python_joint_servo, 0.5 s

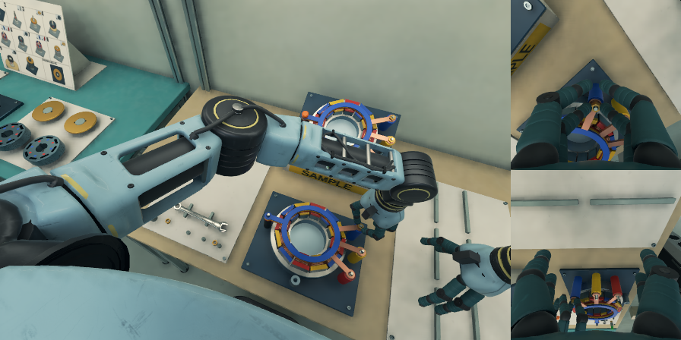R joints 80 86 -106 123 -93 60 36, 351 -291 987, 0 26 -97, -100 1 0, 112, tips 19 -66 132, 19 66 131, -19 66 131, -19 -66 131. L joints 76 -13 -101 64 78 -73 127, 424 -150 974, 6 -6 -100, -67 -74 0, 8, tips 18 12 131, 19 -12 131, -19 -13 132, -19 13 132. Torso joints 845. Base. Camera 119 24 1532, 51 21 -83, 38 -93 0
right.servo_j([1.402, 1.492, -1.853, 2.149, -1.617, 1.044, 0.622])
right.gripper.move(0.112)
right.move_thumb(0.019, -0.066, 0.132)
right.move_index(0.019, 0.066, 0.131)
right.move_middle(-0.019, 0.066, 0.131)
right.move_ring(-0.019, -0.066, 0.131)
left.servo_j([1.331, -0.221, -1.761, 1.113, 1.365, -1.277, 2.223])
left.gripper.move(0.008)
left.move_thumb(0.018, 0.012, 0.131)
left.move_index(0.019, -0.012, 0.131)
left.move_middle(-0.019, -0.013, 0.132)
left.move_ring(-0.019, 0.013, 0.132)
torso.move(0.845)
base.move(0.000, 0.000, 0.000)

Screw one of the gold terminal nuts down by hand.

right.move_index(0.019, 0.066, 0.132)
right.move_middle(-0.019, 0.066, 0.132)
right.move_ring(-0.019, -0.067, 0.131)
left.servo_j([1.326, -0.216, -1.756, 1.120, 1.378, -1.263, 1.896])
left.move_middle(-0.019, -0.009, 0.131)
left.move_ring(-0.019, 0.009, 0.130)
